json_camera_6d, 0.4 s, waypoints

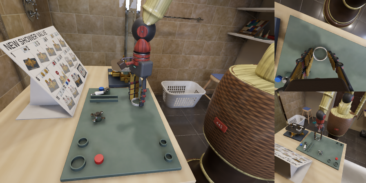R 2 30 609, -7 86 51, 54 47 -70, 50. Camera 372, 8 -86 -51
{"arm": {"position": [0.002, 0.030, 0.609], "rotation": [0.841, -0.223, 0.493, 0.536, 0.466, -0.704], "gripper": 0.050}}

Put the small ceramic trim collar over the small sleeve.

{"arm": {"position": [0.005, -0.024, 0.585], "rotation": [0.841, -0.223, 0.493, 0.536, 0.467, -0.703], "gripper": 0.046}}
